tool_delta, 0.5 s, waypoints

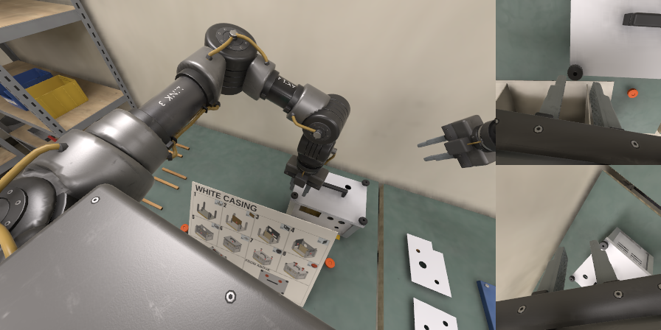R 514 394 368, -10 86 50, 34 50 -80, 32. L 166 530 325, 0 100 0, 83 0 -56, 33. Base. Camera 732, 0 78 63, 100 0 0

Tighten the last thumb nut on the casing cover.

R436524599449485450500 L501496501500500500500 B500500500
